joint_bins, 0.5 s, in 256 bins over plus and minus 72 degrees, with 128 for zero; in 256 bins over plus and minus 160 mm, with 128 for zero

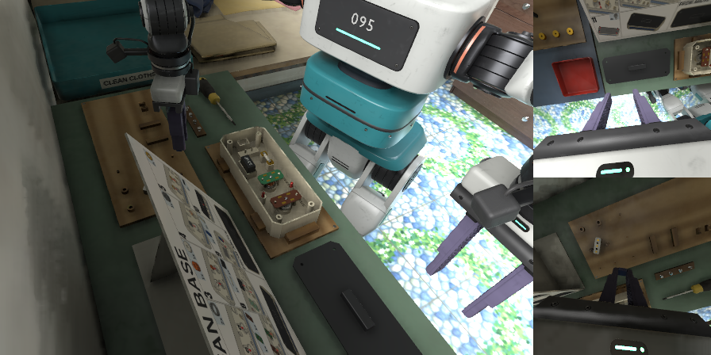R joints 89 41 -80 103 -89 99 -71, 455 -177 84, 0 0 -100, -73 -68 0, 19. L joints 115 64 -95 97 104 -106 16, 438 360 189, 0 0 -100, -33 -94 0, 50. Torso joints 279. Base. Camera 765 289 583, -54 -40 -74, -67 74 9

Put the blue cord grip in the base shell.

128 129 129 143 131 129 180 0 128 128 128 128 128 128 128 99 128 128 128 128
